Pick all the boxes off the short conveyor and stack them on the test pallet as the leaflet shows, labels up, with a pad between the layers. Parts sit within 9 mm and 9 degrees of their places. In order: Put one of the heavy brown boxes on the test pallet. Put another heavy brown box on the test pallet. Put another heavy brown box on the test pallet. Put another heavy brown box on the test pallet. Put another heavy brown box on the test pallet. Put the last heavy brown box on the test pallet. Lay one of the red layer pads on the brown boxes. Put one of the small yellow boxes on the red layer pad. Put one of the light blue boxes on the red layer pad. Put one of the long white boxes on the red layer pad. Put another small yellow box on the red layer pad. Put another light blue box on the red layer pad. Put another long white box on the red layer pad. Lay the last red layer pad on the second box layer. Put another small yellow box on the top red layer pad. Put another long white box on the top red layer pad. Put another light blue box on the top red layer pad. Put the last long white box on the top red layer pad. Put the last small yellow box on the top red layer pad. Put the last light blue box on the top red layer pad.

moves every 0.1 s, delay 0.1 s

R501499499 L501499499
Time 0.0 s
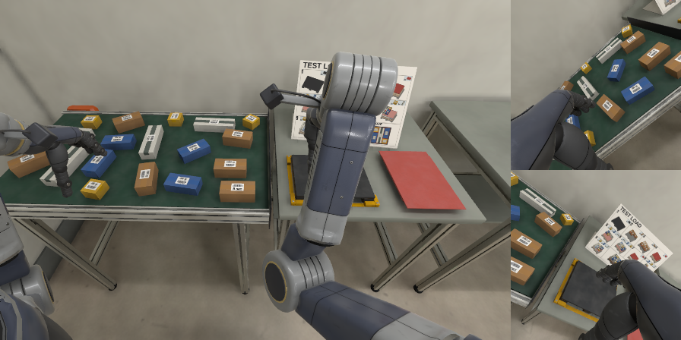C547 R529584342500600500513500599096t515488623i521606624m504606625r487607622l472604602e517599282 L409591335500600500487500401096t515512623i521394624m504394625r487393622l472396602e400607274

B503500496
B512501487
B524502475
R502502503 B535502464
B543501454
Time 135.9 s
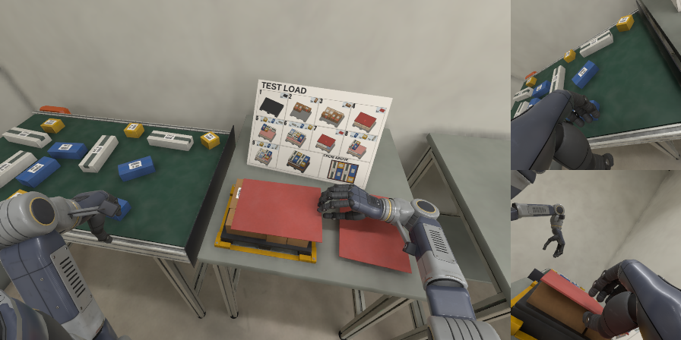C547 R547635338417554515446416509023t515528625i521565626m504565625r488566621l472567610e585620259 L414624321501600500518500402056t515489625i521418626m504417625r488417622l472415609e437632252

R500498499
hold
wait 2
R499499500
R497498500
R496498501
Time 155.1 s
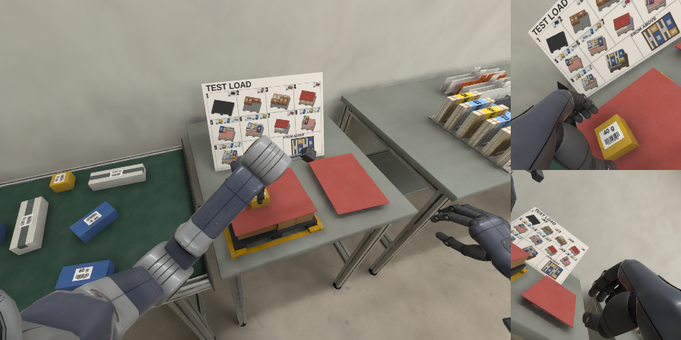C547 R601615314478571567478429567023t515528625i521565626m504565625r488566621l472567610e562632229 L494620347500600500529500404076t515499624i521408625m504407625r487408622l473406608e451619289

L451500478500502500500
L450502478500502500500
L451501479499502500500
L451501479499502500500
L451502478
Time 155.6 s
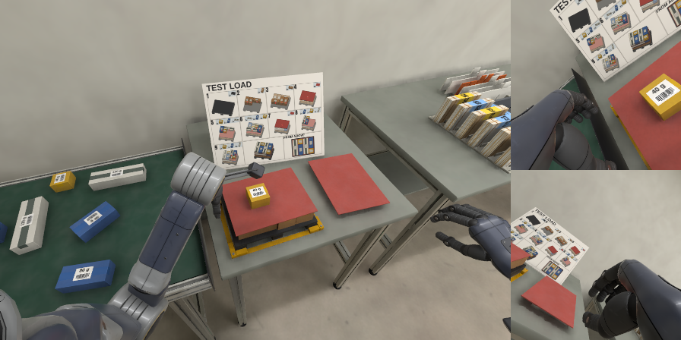C547 R601615314478571567478429567023t515528625i521565626m504565625r488566621l472567610e562632230 L471621337500600500526500403076t515499624i521408625m504407625r487408622l473406608e442626275

L451503478500501500500
L452503478500502501500
L452503478
L452503478500501500500
L451502478500502500500
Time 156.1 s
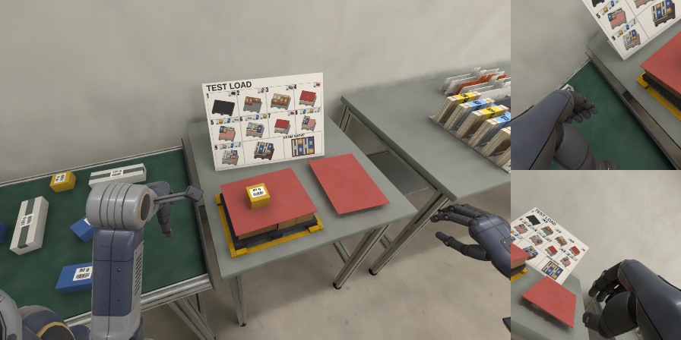C547 R601615314478571567478429567023t515528625i521565626m504565625r488566621l472567610e563632230 L442622324501600500523500403076t515499624i521408625m504407625r487408622l473406608e442632252

L450502478
L451502479500502501500
L453502479
L453503479499501500500
L452503479499502500500
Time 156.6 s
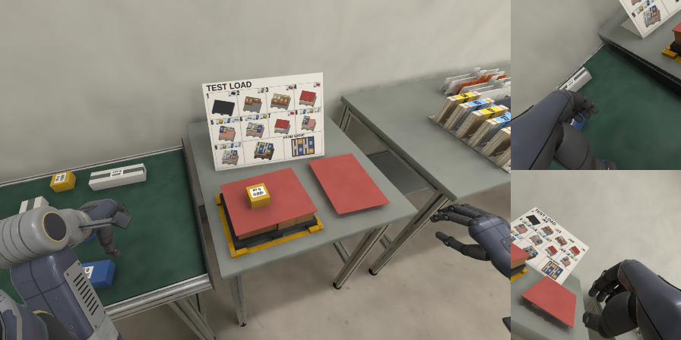C547 R601615314478571567478429567023t515528625i521565626m504565625r488566621l472567610e563632230 L418624314500600500520500402076t515499624i521408625m504407625r487408622l473406608e444633248

L452503479e485498505
L453505479500501500500
L456513479500501500500
L464523481500502500500
L478532488
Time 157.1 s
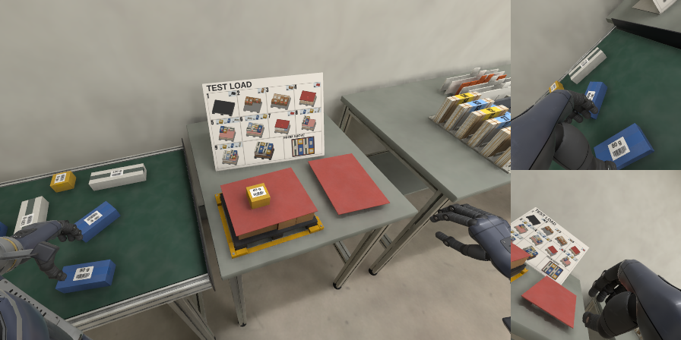C547 R601615314478571567478429567023t515528625i521565626m504565625r488566621l472567610e563632230 L393628303501600500517500401076t515499624i521408625m504407625r487408622l473406608e438632250

L491537495500500501500
L498535497
L499529498
L499522499
L500517499
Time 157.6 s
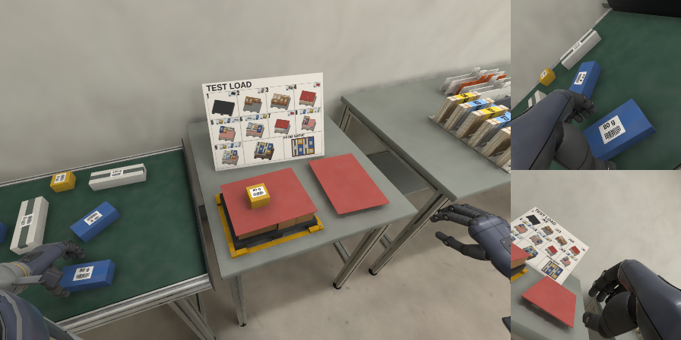C547 R601615314478571567478429567023t515528625i521565626m504565625r488566621l472567610e563632230 L389646301501600500516500401076t515499624i521408625m504407625r487408622l473406608e447633246

L501512499
L500507500
hold
L500501499
hold
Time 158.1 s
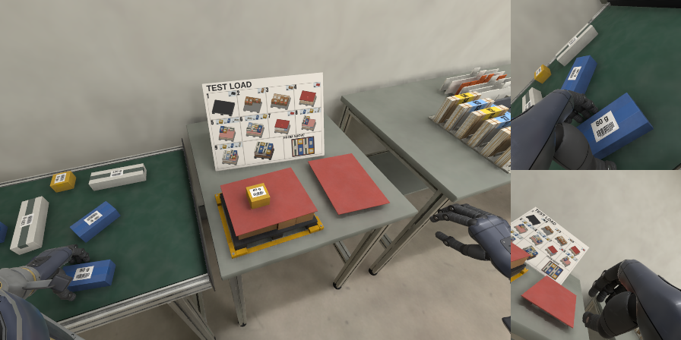C547 R601615314478571567478429567023t515528625i521565626m504565625r488566621l472567610e563632230 L389651301500600500516500401076t515499624i521408625m504407625r487408622l473406608e451633244

hold
L500499499t500495500i500504500m500504500r500504500l500504501
Lt500487500i500512500m500512500r500512500l500511502
Lt500487500i500512500m500512500r500512500l500511501
Lt500494500i500506500m500507500r500506500l500504500
Lt500494500i500502500m500501500r500504500l500503500
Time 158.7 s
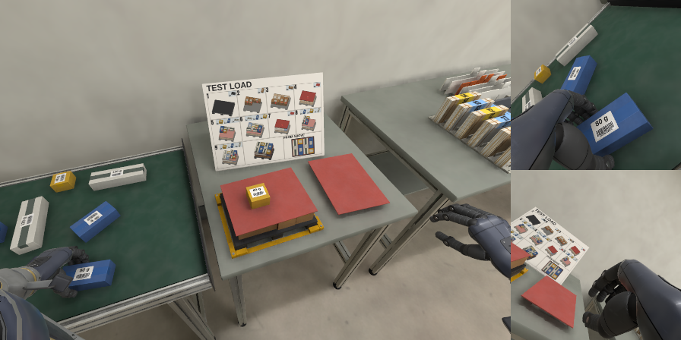C547 R601615314478571567478429567023t515528625i521565626m504565625r488566621l472567610e563632230 L389651301500600500516500401056t515488624i521418626m504417625r487417622l473416609e451633244

Lt501485498i500507499m500503499r500504500l500503500
Lt502476496i500512499m500506499
Lt502476495i499513498r501504500
Lt501475495i499515498m501508499l499504500
Lt500478496
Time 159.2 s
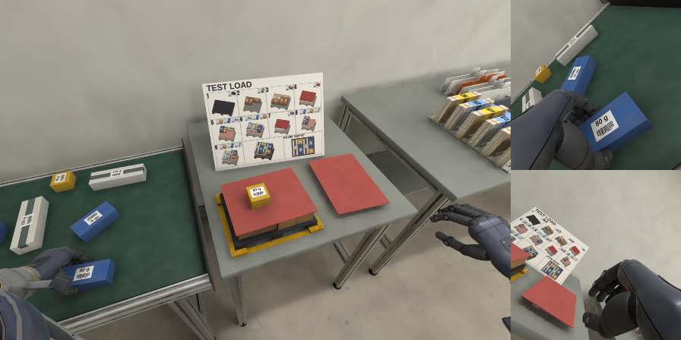C547 R601615314478571567478429567023t515528625i521565626m504565625r488566621l472567610e563632230 L389651301500600500516500401048t516483624i521420625m504420625r487420622l472422609e451633244

Lt500480496i500513498r500504499l500503500
Lt500483497i500511499m500506499
Lt499486497i500509499m500505499l501500500
Lt499488498i500507499m500504499r500502500
Lt499489499m500503500
hold
L501500499
Lt499487498
